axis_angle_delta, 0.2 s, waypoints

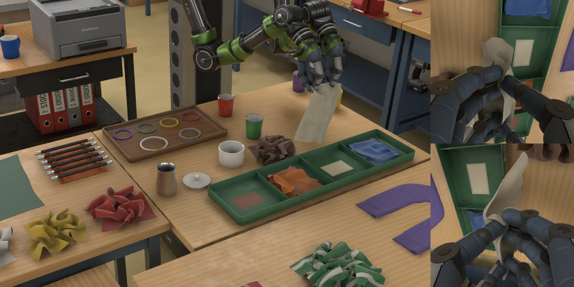R 596 -3 238, 27 9 -96, -96 -2 -28, 0, tips 0 -6 145, 12 8 145, -12 5 147. L 597 68 238, 28 -8 -96, 96 -2 28, 0, tips 0 7 145, 12 -8 146, -12 -6 148. Base. Camera 1860 -1159 1003, -73 46 -50, 52 85 1

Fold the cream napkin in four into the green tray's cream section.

right position: 0.9 -0.5 -0.5; rotation: -0.53 0.85 -0.01 0.7; gripper: 0.0; thumb: 0.0 1.7 -0.9; index: 0.0 -0.8 -0.3; middle: 0.0 -1.5 -0.7
left position: 0.9 -0.5 -0.5; rotation: -0.32 0.95 0.04 0.6; gripper: 0.1; thumb: 0.0 -1.7 -0.9; index: 0.0 1.1 -0.5; middle: 0.0 1.7 -0.8
base: 0.0 0.0 0.0
